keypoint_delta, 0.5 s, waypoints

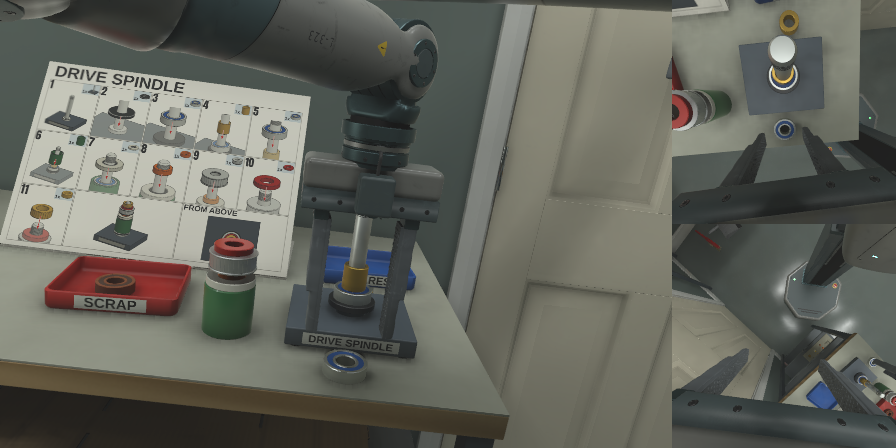R 471 -71 709, 0 100 0, -81 0 -59, 128. L 46 233 495, 0 100 0, 100 0 6, 66. Base. Camera 1173, 3 26 97, 99 -13 0

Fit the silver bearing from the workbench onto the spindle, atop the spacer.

R500500500 L502544499499501500499501499 B500500500
